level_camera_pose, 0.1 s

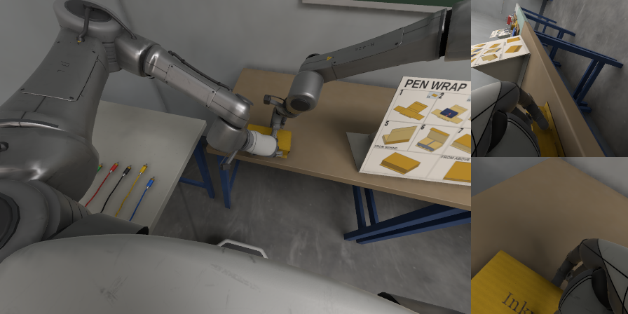R 138 481 443, -21 96 -21, 16 24 96, 27, tips 15 21 123, 16 82 123, 7 47 80, -11 43 71. L 106 495 366, 15 82 55, -98 4 21, 35, tips 14 -15 125, 17 -86 127, 7 -47 81, -11 -44 72. Base. Camera 510, 0 83 56, 100 0 0
R534620361479596479516524596027t500500500i500500500m500500500r500500500 L526624341515582555402504521035t500500500i500500500m500500500r500500500 B500500500

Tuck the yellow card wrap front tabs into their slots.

R534621360478594473516531594024t499497502i502486496 L527624342515582555402504521037t500500501i499500501m501500500
